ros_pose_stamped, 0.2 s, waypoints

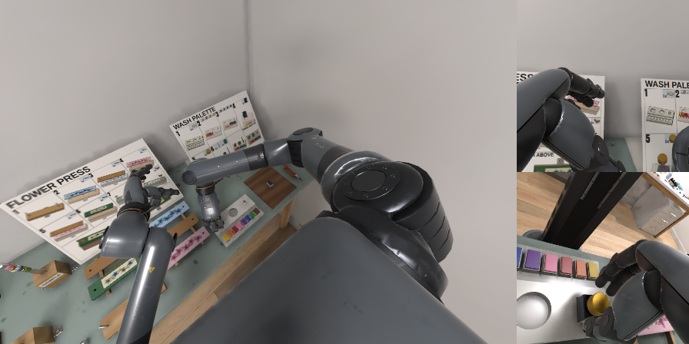R 426 -98 863, 1 1 -100, -90 44 0, 40, tips 17 19 124, 26 75 125, 6 74 125, -13 41 67. L 549 -7 1073, 42 -64 -65, -91 -29 -30, 96, tips 17 13 122, 29 -106 123, 6 -107 125, -18 -107 121. Base. Camera 109 -46 1535, 47 -38 -79, -62 -78 0
right_pose: {position: {x: 0.4264, y: -0.0977, z: 0.8634}, orientation: {x: -0.529, y: 0.848, z: 0.003, w: 0.005}}
right_gripper: {position: 0.0396}
right_thumb: {thumb_x: 0.0173, thumb_y: 0.0187, thumb_z: 0.1238}
right_index: {index_x: 0.0261, index_y: 0.0751, index_z: 0.1246}
right_middle: {middle_x: 0.0056, middle_y: 0.0745, middle_z: 0.1246}
right_ring: {ring_x: -0.0131, ring_y: 0.0405, ring_z: 0.0665}
left_pose: {position: {x: 0.5487, y: -0.0069, z: 1.0727}, orientation: {x: 0.695, y: -0.584, z: 0.402, w: 0.121}}
left_gripper: {position: 0.0960}
left_thumb: {thumb_x: 0.0168, thumb_y: 0.0126, thumb_z: 0.1220}
left_index: {index_x: 0.0291, index_y: -0.1060, index_z: 0.1235}
left_middle: {middle_x: 0.0056, middle_y: -0.1069, middle_z: 0.1246}
left_ring: {ring_x: -0.0180, ring_y: -0.1070, ring_z: 0.1210}
base: {forward: 0.0000, left: 0.0000, turn_left: 0.000}

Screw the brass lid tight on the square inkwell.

right_pose: {position: {x: 0.4270, y: -0.0970, z: 0.8643}, orientation: {x: -0.622, y: 0.783, z: 0.002, w: 0.001}}
right_gripper: {position: 0.0401}
right_thumb: {thumb_x: 0.0176, thumb_y: 0.0179, thumb_z: 0.1238}
right_index: {index_x: 0.0263, index_y: 0.0757, index_z: 0.1244}
right_middle: {middle_x: 0.0056, middle_y: 0.0745, middle_z: 0.1245}
right_ring: {ring_x: -0.0133, ring_y: 0.0405, ring_z: 0.0667}
left_pose: {position: {x: 0.5483, y: -0.0072, z: 1.0729}, orientation: {x: 0.694, y: -0.584, z: 0.403, w: 0.121}}
base: {forward: 0.0000, left: -0.0001, turn_left: 0.000}
